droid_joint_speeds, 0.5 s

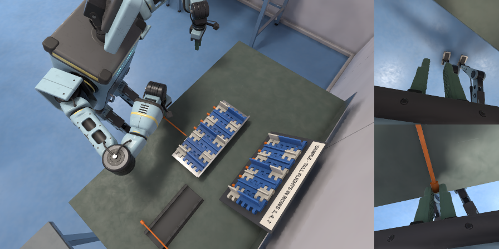R joints 114 33 -88 128 -91 93 -64, 363 -99 55, -1 -1 -100, -35 -94 1, 11. L joints 140 72 -101 126 -79 94 -126, 394 330 131, 0 0 -100, 0 -100 0, 24. Torso joints 397. Base. Camera 661 -503 962, -16 40 -90, 93 36 -1

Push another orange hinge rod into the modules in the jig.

[0.00, -0.04, 0.00, -0.05, 0.00, 0.01, -0.03, 1.00, 0.00, 0.00, 0.00, 0.00, 0.00, 0.00, -0.01, 0.78, 0.000, 0.000, 0.000, 0.000]
